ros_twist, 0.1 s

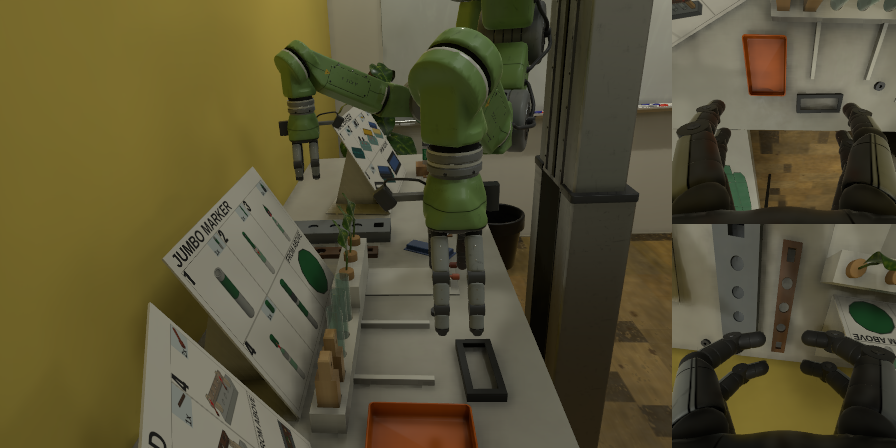R 452 -53 199, 0 0 -100, -17 98 0, 35, tips 18 -25 131, 18 25 131, -18 25 131, -18 -25 131. L 173 476 212, 0 0 -100, 0 -100 0, 126, tips 18 74 147, 18 -74 147, -18 -74 147, -18 74 147. Base. Camera 222 1015 526, 15 -91 -38, -99 -13 -8

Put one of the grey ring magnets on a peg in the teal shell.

right_twist: {linear: {x: 0.013, y: -0.030, z: -0.018}, angular: {x: 0.00, y: 0.00, z: 0.00}}
right_gripper: {position: 0.035}
right_thumb: {thumb_x: 0.000, thumb_y: 0.000, thumb_z: 0.000}
right_index: {index_x: 0.000, index_y: 0.000, index_z: 0.000}
right_middle: {middle_x: 0.000, middle_y: 0.000, middle_z: 0.000}
right_ring: {ring_x: 0.000, ring_y: 0.000, ring_z: 0.000}
left_twist: {linear: {x: -0.002, y: -0.004, z: 0.002}, angular: {x: 0.00, y: 0.00, z: 0.00}}
left_gripper: {position: 0.126}
left_thumb: {thumb_x: 0.000, thumb_y: 0.000, thumb_z: 0.000}
left_index: {index_x: 0.000, index_y: 0.000, index_z: 0.000}
left_middle: {middle_x: 0.000, middle_y: 0.000, middle_z: 0.000}
left_ring: {ring_x: 0.000, ring_y: 0.000, ring_z: 0.000}
cmd_vel: {linear: {x: 0.000, y: 0.000}, angular: {z: 0.00}}
